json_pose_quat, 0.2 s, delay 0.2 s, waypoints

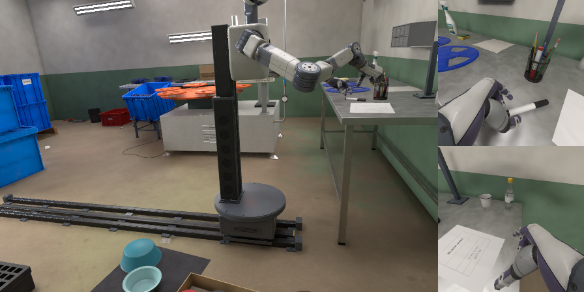R 639 -50 954, 8 51 -85, 99 -16 -1, 72, tips 15 -12 123, 15 105 124, 6 44 74, -10 40 67, -21 39 60. L 603 419 845, 49 -41 -77, -65 -76 0, 25, tips 15 -19 124, 15 -74 126, 6 -44 74, -10 -40 66, -21 -39 60. Base. Camera 302 -1618 1146, -27 91 -30, 96 26 -7
{"right": {"position": [0.639, -0.050, 0.954], "rotation": [0.177, -0.735, -0.622, -0.204], "gripper": 0.072, "thumb": [0.015, -0.012, 0.123], "index": [0.015, 0.105, 0.124], "middle": [0.006, 0.044, 0.074], "ring": [-0.010, 0.040, 0.067], "little": [-0.021, 0.039, 0.060]}, "left": {"position": [0.603, 0.419, 0.845], "rotation": [0.116, 0.882, -0.324, 0.322], "gripper": 0.025, "thumb": [0.015, -0.019, 0.124], "index": [0.015, -0.074, 0.126], "middle": [0.006, -0.044, 0.074], "ring": [-0.010, -0.040, 0.066], "little": [-0.021, -0.039, 0.060]}, "base": [0.000, 0.000, 0.000]}

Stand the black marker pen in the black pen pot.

{"right": {"index": [0.016, 0.106, 0.124], "middle": [0.006, 0.044, 0.075], "ring": [-0.010, 0.040, 0.066], "little": [-0.022, 0.039, 0.060]}, "left": {"position": [0.604, 0.419, 0.839], "rotation": [0.110, 0.885, -0.322, 0.318], "thumb": [0.016, -0.019, 0.124]}}
